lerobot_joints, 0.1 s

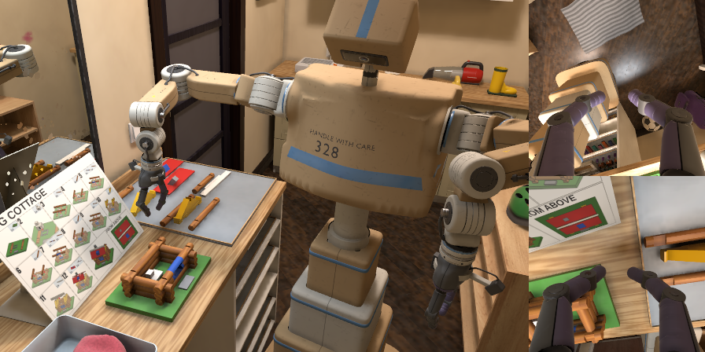R joints 121 89 -130 110 -81 -7 -64, 255 -541 115, 1 -7 -100, -100 9 -2, 26, tips 0 -22 146, 0 21 146. L joints 119 39 -119 112 -72 16 -35, 372 288 208, 0 0 -100, 97 -25 0, 29, tips 0 23 146, 0 -22 147. Torso joints 525. Base. Camera 1085 265 841, -78 -40 -48, -47 88 3
{"right_j1.pos": 121.0, "right_j2.pos": 88.5, "right_j3.pos": -130.2, "right_j4.pos": 109.6, "right_j5.pos": -80.7, "right_j6.pos": -6.7, "right_j7.pos": -64.3, "right_grip.pos": 21, "right_thumb_x.pos": 0.0, "right_thumb_y.pos": -21.9, "right_thumb_z.pos": 146.1, "right_index_x.pos": 0.0, "right_index_y.pos": 20.8, "right_index_z.pos": 146.4, "left_j1.pos": 119.5, "left_j2.pos": 38.9, "left_j3.pos": -119.2, "left_j4.pos": 111.7, "left_j5.pos": -72.2, "left_j6.pos": 16.4, "left_j7.pos": -35.0, "left_grip.pos": 23, "left_thumb_x.pos": 0.0, "left_thumb_y.pos": 22.9, "left_thumb_z.pos": 145.7, "left_index_x.pos": 0.0, "left_index_y.pos": -22.3, "left_index_z.pos": 146.8, "t1.pos": 524.5, "forward.pos": 0.0, "left.pos": 0.0, "turn_left.pos": 0.0}

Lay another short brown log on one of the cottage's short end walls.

{"right_j1.pos": 116.3, "right_j2.pos": 96.0, "right_j3.pos": -121.4, "right_j4.pos": 101.7, "right_j5.pos": -83.9, "right_j6.pos": -9.1, "right_j7.pos": -64.2, "right_grip.pos": 21, "right_thumb_x.pos": 0.0, "right_thumb_y.pos": -22.1, "right_thumb_z.pos": 146.2, "right_index_x.pos": 0.0, "right_index_y.pos": 21.2, "right_index_z.pos": 146.5, "left_j1.pos": 119.4, "left_j2.pos": 38.9, "left_j3.pos": -119.2, "left_j4.pos": 111.6, "left_j5.pos": -72.3, "left_j6.pos": 16.4, "left_j7.pos": -35.0, "left_grip.pos": 23, "left_thumb_x.pos": 0.0, "left_thumb_y.pos": 22.6, "left_thumb_z.pos": 145.7, "left_index_x.pos": 0.0, "left_index_y.pos": -22.4, "left_index_z.pos": 146.7, "t1.pos": 524.4, "forward.pos": 0.0, "left.pos": 0.0, "turn_left.pos": 0.0}
